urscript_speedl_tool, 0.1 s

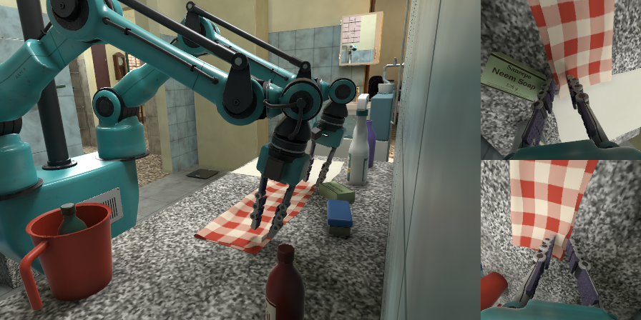R 44 278 537, -23 97 13, 84 26 -47, 26. L 207 277 813, -22 97 12, -84 -25 47, 26. Camera 317, -1 26 97, 100 3 0

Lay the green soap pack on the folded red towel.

speedl(in_tool([-0.002, -0.031, -0.076, 0.00, 0.00, 0.00]), a=5) # right
rq_move(197) # right
speedl(in_tool([-0.003, 0.017, -0.048, -0.01, -0.05, 0.26]), a=5) # left
rq_move(197) # left
